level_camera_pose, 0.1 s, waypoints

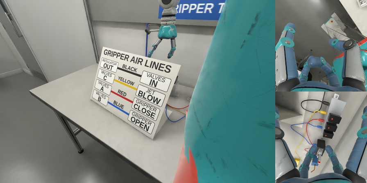R 137 169 548, 7 100 -3, 88 -5 47, 104, tips 0 -95 109, 95 0 109, 0 23 123, -23 0 123. L -311 -183 57, 0 100 0, 54 0 84, 50, tips 0 32 123, 73 0 123, 0 -32 123, 17 0 79. Base. Head -57 35. Camera 415, 0 58 81, 100 0 0
R534542387507600497588495547104t500500500i500500500m500500500r500500500 L422454264500600500554500584050t500500500i500500500m500500500r500500500 B500500500 E500500

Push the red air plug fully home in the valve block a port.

R533541386507600496594494532104t500499499i500500501m500499500r500500501 E502500
